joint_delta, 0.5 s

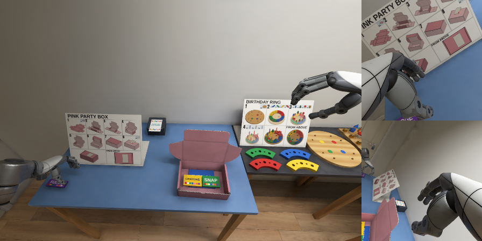R joints 91 116 -105 119 -8 37 93, 486 -352 1330, 27 39 -88, 50 72 47, 48, tips 13 19 134, 25 83 135, 7 83 135, -11 84 131. L joints 27 87 -79 93 -4 0 101, 516 527 914, -2 -12 -99, -99 10 0, 66, tips 12 -9 134, 25 -92 136, 6 -92 135, -11 -92 131. Torso joints 883. Base. Head 0 41. Camera 138 0 1589, 75 0 -66, 0 -100 0

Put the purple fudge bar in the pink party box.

R500500500500499500500501t500500500i500500500m500500500r500500500 L457457542340532620442501t500500500i500500500m500501500r500500500 B500500500
